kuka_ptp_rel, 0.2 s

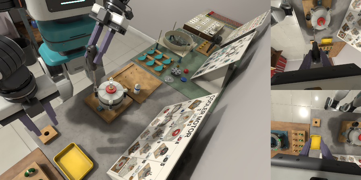R joints 103 47 -96 84 98 -94 30, 521 -287 200, 0 0 -100, -13 99 0, 39. L joints 120 31 -103 115 110 -44 8, 407 -61 288, 17 -60 -78, 96 28 0, 33. Torso joints 369. Base. Camera 815 -254 654, -43 48 -76, 62 77 13

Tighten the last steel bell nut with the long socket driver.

L: PTP_REL {A1 -6.61, A2 0.31, A3 5.45, A4 -5.92, A5 7.73, A6 -6.35, A7 -19.16}
L: GRIP(0.0)
